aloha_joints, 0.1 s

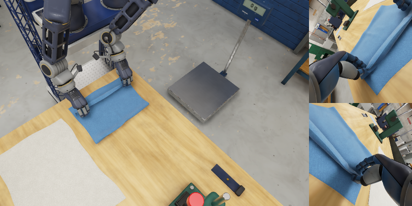R joints 17 48 -25 134 131 48 -158, 563 -330 922, 0 0 -100, 100 -2 0, 21, tips 13 23 105, 17 56 106, 4 56 105, -11 56 103. L joints 2 61 51 131 -129 63 135, 565 -119 926, 0 0 -100, -99 14 0, 0, tips 12 -38 102, 18 -48 106, 3 -46 105, -11 -41 102. Torso joints 655. Camera 1094 -492 1757, -36 41 -84, 68 73 6
[0.035, 1.062, 0.882, 2.279, -2.251, 1.097, 2.349, 0.00, 0.012, -0.038, 0.102, 0.018, -0.048, 0.106, 0.003, -0.046, 0.105, -0.011, -0.041, 0.102, 0.292, 0.834, -0.435, 2.333, 2.287, 0.846, -2.765, 0.26, 0.013, 0.023, 0.105, 0.017, 0.056, 0.106, 0.004, 0.056, 0.105, -0.011, 0.056, 0.103, 0.655]

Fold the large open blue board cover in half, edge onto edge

[0.034, 1.072, 0.875, 2.288, -2.267, 1.108, 2.361, 0.00, 0.014, -0.046, 0.099, 0.017, -0.038, 0.102, 0.004, -0.042, 0.103, -0.011, -0.041, 0.102, 0.292, 0.834, -0.435, 2.333, 2.287, 0.846, -2.765, 0.27, 0.013, 0.022, 0.105, 0.017, 0.056, 0.106, 0.003, 0.057, 0.105, -0.011, 0.056, 0.102, 0.655]
